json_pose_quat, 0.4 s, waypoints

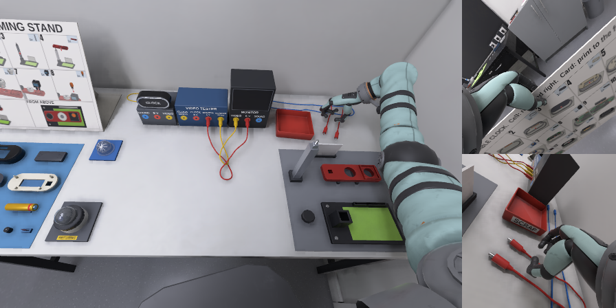R 550 -497 826, -8 7 -99, 66 75 0, 12, tips 14 22 90, 15 56 91, 5 37 63. L -127 631 768, 0 -1 -100, 0 -100 1, 0, tips 12 -38 104, 17 -48 105, 2 -47 105. Base. Head -14 46. Camera 154 -20 1318, 55 -17 -82, -24 -97 4
{"right": {"position": [0.550, -0.497, 0.826], "rotation": [0.052, -0.352, -0.934, -0.019], "gripper": 0.012, "thumb": [0.014, 0.022, 0.090], "index": [0.015, 0.056, 0.091], "middle": [0.005, 0.037, 0.063]}, "left": {"position": [-0.127, 0.631, 0.768], "rotation": [0.006, 1.000, -0.003, -0.002], "gripper": 0.000, "thumb": [0.012, -0.038, 0.104], "index": [0.017, -0.048, 0.105], "middle": [0.002, -0.047, 0.105]}, "base": [0.000, 0.000, 0.000], "head": [-0.250, 0.798]}

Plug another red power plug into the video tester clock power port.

{"right": {"position": [0.540, -0.489, 0.801], "rotation": [0.052, -0.351, -0.935, -0.018]}, "left": {"position": [-0.127, 0.631, 0.769], "thumb": [0.017, -0.064, 0.089], "index": [0.016, -0.030, 0.096], "middle": [0.004, -0.037, 0.099]}}
